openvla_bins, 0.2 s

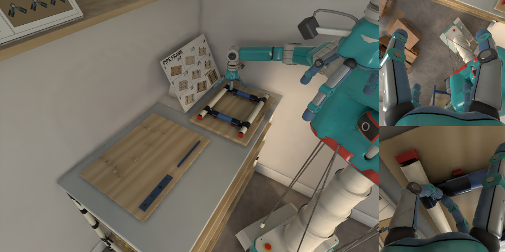R 245 -226 1329, 5 74 67, -9 68 -73, 3, tips 0 -8 112, 93 0 111, 0 8 111, -96 0 108. L 247 -41 366, 0 72 70, -45 -62 64, 126, tips 0 73 123, 73 0 123, 0 -73 123, -73 0 123. Base. Camera 1616, 0 -72 -70

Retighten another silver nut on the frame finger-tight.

128 128 128 133 193 188 0 128 129 126 126 128 130 128 126 124 130 128 130 128 128 128 128 128 128 255 128 128 128 128 128 128 128 128 128 128 128 128 128 128 128
